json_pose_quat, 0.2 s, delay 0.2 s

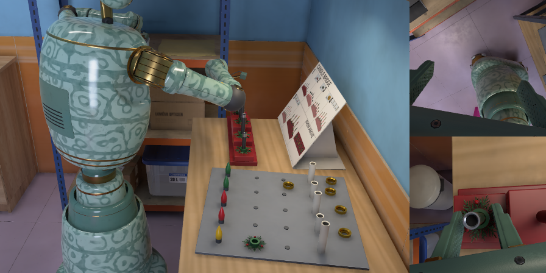R 601 -175 70, 39 -31 -87, -61 -79 0, 38. L 399 262 183, 0 0 -100, 0 -100 0, 110. Base. Camera -768 -1257 849, 65 60 -47, 69 -72 1
{"right": {"position": [0.601, -0.175, 0.070], "rotation": [0.085, 0.914, -0.313, 0.244], "gripper": 0.038}, "left": {"position": [0.399, 0.262, 0.183], "rotation": [0.000, -1.000, 0.000, 0.001], "gripper": 0.110}, "base": [0.000, 0.000, 0.000]}

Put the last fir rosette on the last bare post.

{"right": {"position": [0.599, -0.177, 0.156], "rotation": [0.085, 0.913, -0.317, 0.244]}}
